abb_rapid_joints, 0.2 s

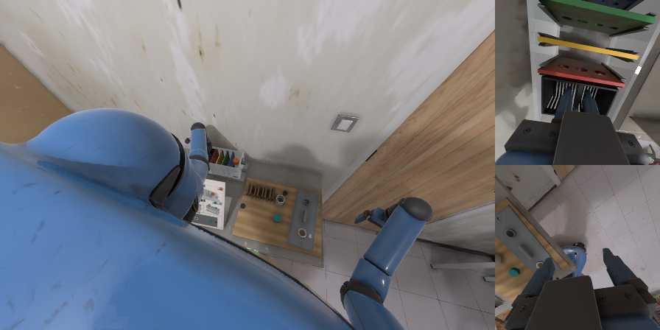R joints 4 20 92 0 -112 -4, 547 -251 216, 0 0 -100, 0 -100 0, 94. L joints 50 38 42 0 -80 -116, 440 646 110, 0 0 -100, -91 -41 0, 22. Torso joints 840. Base. Head 38 55. Camera 87 45 936, 45 35 -82, 62 -79 0
T_ROB_R: MoveAbsJ [4.3,20.1,91.5,0.0,-111.7,-4.3], vmax, fine, tool0;
T_ROB_R: g_MoveTo 94.0;
T_ROB_L: MoveAbsJ [50.1,38.4,42.0,0.0,-80.2,-115.7], vmax, fine, tool0;
T_ROB_L: g_MoveTo 22.0;
Set_torso [840.5];
Set_base [0.0,0.0,0.0];
Set_head [38.0,55.0];

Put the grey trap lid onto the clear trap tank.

T_ROB_L: MoveAbsJ [50.1,38.1,42.8,0.0,-80.8,-115.7], vmax, fine, tool0;
